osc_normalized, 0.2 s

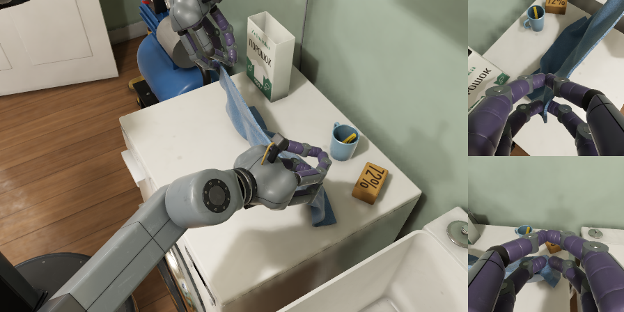R 724 254 231, 54 74 -40, 81 -59 0, 0, tips 22 -4 176, 22 8 177, -22 12 177, -22 -8 177. L 476 509 225, 53 -8 -84, -17 -99 -1, 0, tips 22 5 177, 22 -7 178, -22 -11 177, -22 7 177. Camera 718 -263 861, -17 61 -77, 96 27 0

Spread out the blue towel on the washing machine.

[-0.120, -0.113, -0.177, -0.060, 0.042, -0.005, 1.00, 0.000, 0.000, 0.000, 0.000, 0.000, 0.000, 0.000, 0.000, 0.000, 0.000, 0.000, 0.000, -0.116, -0.123, -0.180, 0.013, 0.055, -0.045, 1.00, 0.000, 0.000, 0.000, 0.000, 0.000, 0.000, 0.000, 0.000, 0.000, 0.000, 0.000, 0.000]
